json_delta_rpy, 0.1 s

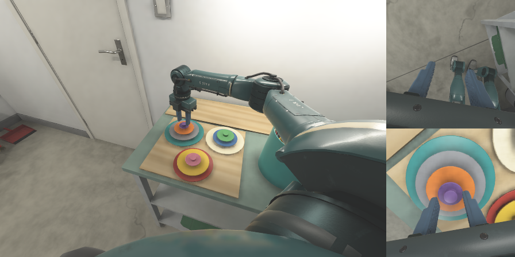R 571 -326 84, 0 0 -100, -96 -29 0, 39. L 421 274 282, 0 0 -100, 0 -100 0, 50. Base. Head -35 42. Camera 98 -48 528, 61 -43 -67, -57 -82 0

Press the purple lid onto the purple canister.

{"right": {"position": {"x": 0.2, "y": -0.2, "z": -3.8}}}
